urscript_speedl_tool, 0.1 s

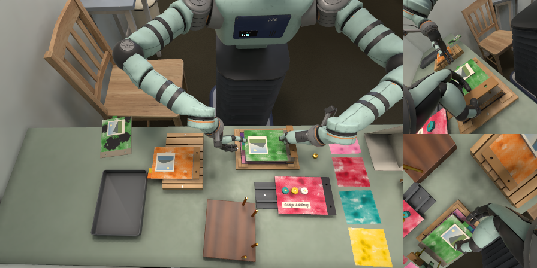R 84 787 353, 91 42 -2, -42 91 1, 50, tips 13 8 104, 20 70 105, 5 71 105. L 267 811 373, 9 97 23, 100 -9 -1, 9, tips 14 -23 92, 15 -52 91, 5 -37 55. Base. Camera 883, -5 89 45, 100 5 0

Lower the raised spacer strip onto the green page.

speedl(in_tool([0.000, 0.000, 0.000, 0.00, 0.00, 0.00]), a=5) # right
rq_move(95) # right
set_thumb([0.000, 0.000, 0.000]) # right
set_index([0.000, 0.000, 0.000]) # right
set_middle([0.000, 0.000, 0.000]) # right
speedl(in_tool([0.000, 0.001, 0.004, 0.00, 0.00, 0.00]), a=5) # left
rq_move(255) # left
set_thumb([0.000, 0.000, 0.000]) # left
set_index([-0.007, -0.014, 0.011]) # left
set_middle([0.000, 0.000, 0.000]) # left
set_base([0.000, 0.000, 0.00])
